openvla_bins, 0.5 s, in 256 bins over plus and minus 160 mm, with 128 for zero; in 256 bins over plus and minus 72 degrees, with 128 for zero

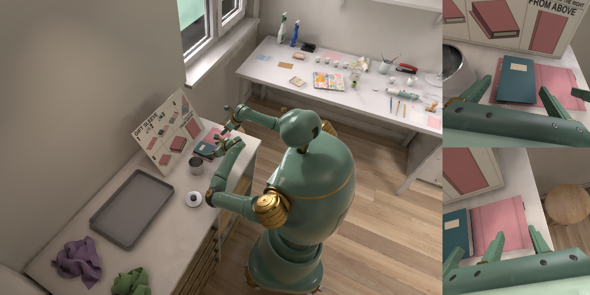R 22 -102 1607, -47 42 78, 48 -62 62, 50. L -54 10 1496, -63 11 77, 55 -63 54, 100. Base. Camera 1187, 0 -66 -76

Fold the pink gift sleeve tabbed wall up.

126 128 130 128 128 128 116 131 130 126 130 126 131 232 128 128 128
